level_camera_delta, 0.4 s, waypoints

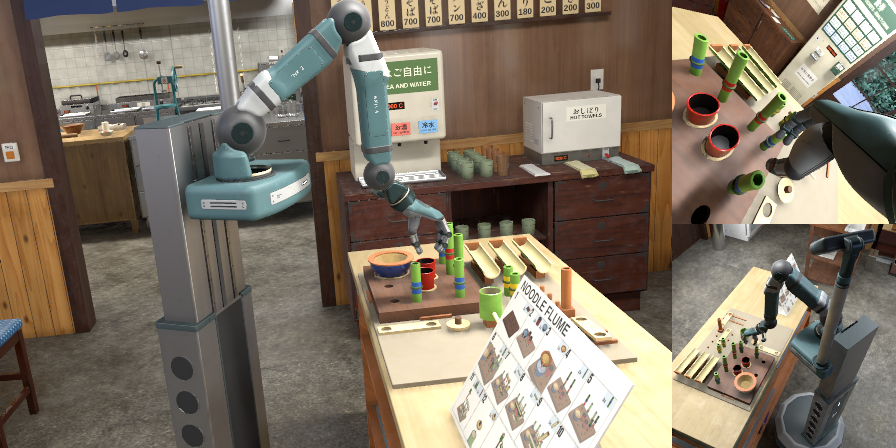R 186 558 1710, 2 100 1, 98 -2 18, 33, tips 15 23 124, 24 71 125, 6 71 125. Base. Camera 736, -2 27 96, 100 8 0

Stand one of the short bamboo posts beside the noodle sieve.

R642521535510514503496t500501501i500499500m500499500 B500500500
